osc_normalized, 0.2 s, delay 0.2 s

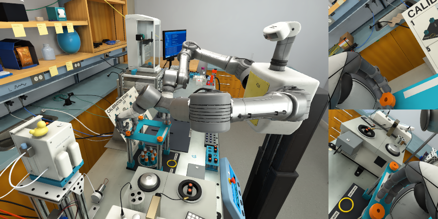R 544 12 246, -3 1 -100, 19 98 1, 39, tips 14 23 134, 26 79 136, 7 78 135, -11 44 71. L 732 133 237, 0 1 -100, -100 3 0, 19, tips 16 -33 134, 25 -68 135, 7 -67 135, -11 -44 64. Base. Camera 528 829 731, 4 -89 -46, -100 -6 3

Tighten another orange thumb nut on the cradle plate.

[0.003, -0.006, 0.000, 0.004, 0.011, 0.605, 0.24, 0.000, 0.000, 0.000, 0.000, 0.000, 0.000, 0.000, 0.000, 0.000, 0.000, 0.000, 0.000, 0.006, -0.001, -0.004, 0.001, 0.003, -0.489, 0.92, 0.000, 0.007, 0.003, 0.000, 0.000, 0.000, -0.005, -0.007, 0.003, 0.000, -0.004, -0.006, 0.000, 0.000, 0.000]
